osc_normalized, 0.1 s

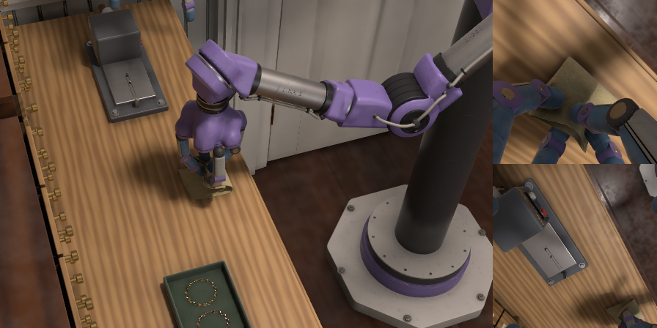R 745 0 1111, 0 0 -100, -47 88 0, 195, tips 0 -110 179, 109 0 179, 0 109 179, -109 0 179. L 671 325 904, 3 1 -100, -98 -18 -3, 0, tips 0 6 176, 29 0 179, 0 -13 180, -29 0 179. Camera 756 1380 2172, -10 -64 -76, -99 10 4

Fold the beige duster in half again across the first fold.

[0.000, 0.000, 0.000, 0.000, 0.000, 0.000, -1.00, 0.000, 0.000, 0.000, 0.000, 0.000, 0.000, 0.000, 0.000, 0.000, 0.000, 0.000, 0.000, 0.034, 0.009, -0.031, -0.002, 0.014, -0.006, 1.00, 0.000, 0.000, 0.000, 0.000, 0.000, 0.000, 0.000, 0.000, 0.000, 0.000, 0.000, 0.000]
